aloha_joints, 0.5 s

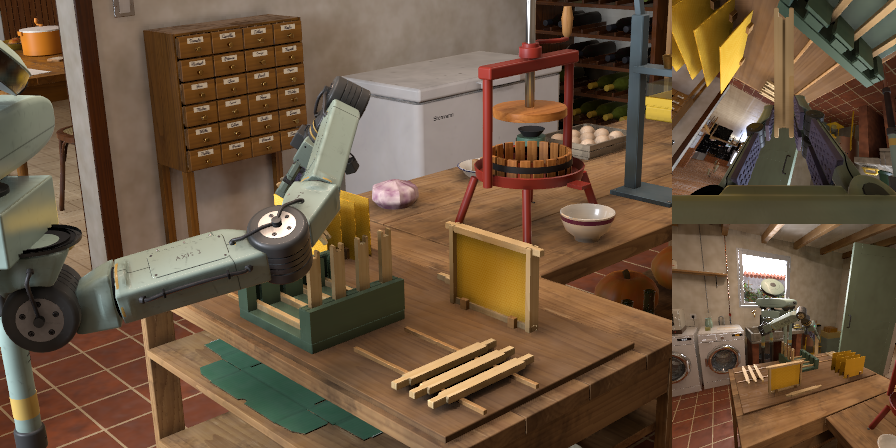R joints -11 96 -63 68 -61 93 102, 539 514 1057, -49 41 -77, -30 -91 -29, 23. Torso joints 615. Base. Camera 782 -1308 1583, -8 95 -31, 100 7 -5
[-0.200, 1.673, -1.107, 1.195, -1.062, 1.632, 1.785, 0.19, 0.615, 0.000, 0.000, 0.000]

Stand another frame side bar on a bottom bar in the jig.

[-0.152, 1.605, -1.051, 1.077, -0.927, 1.572, 1.992, 0.00, 0.615, 0.000, 0.000, 0.000]
